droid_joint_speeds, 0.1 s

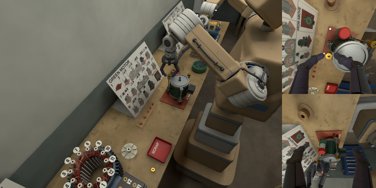R joints 109 45 -112 132 -42 3 2, 312 -117 181, 5 54 -84, -100 9 0, 126, tips 0 -75 146, 0 74 147. L joints 125 -9 -130 91 -43 33 -152, 384 49 174, 0 -1 -100, -96 -28 0, 26, tips 0 21 146, 0 -21 147. Torso joints 535. Base. Camera 124 745 862, 38 -54 -76, -87 -48 -9

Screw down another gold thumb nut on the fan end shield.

[0.00, 0.00, 0.00, 0.00, 0.00, 0.00, 0.00, 0.00, 0.000, 0.000, 0.000, 0.000, 0.000, 0.000, -0.08, 0.05, 0.14, -0.03, -0.20, -0.05, 0.69, 0.78, 0.000, 0.000, 0.000, 0.000, 0.000, 0.000, 0.000, 0.000, 0.000, 0.00]
